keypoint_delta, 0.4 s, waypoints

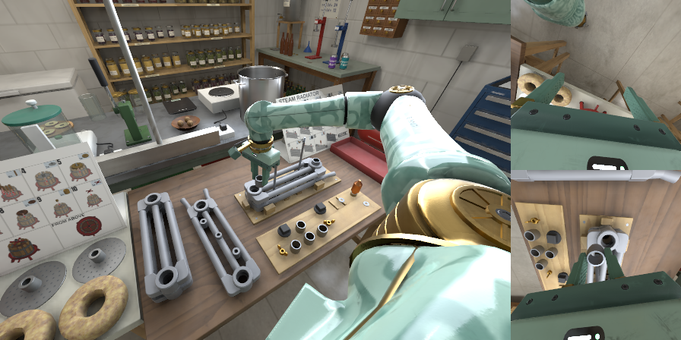R 15 434 468, 0 100 -1, -73 1 68, 32. L -435 290 -220, 1 100 0, -69 1 -73, 110. Base. Head -46 40. Camera 579, 0 65 76, 100 0 0

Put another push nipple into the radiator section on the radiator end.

R484512520475500522521499477 L502499500497500500499501499 B500500500
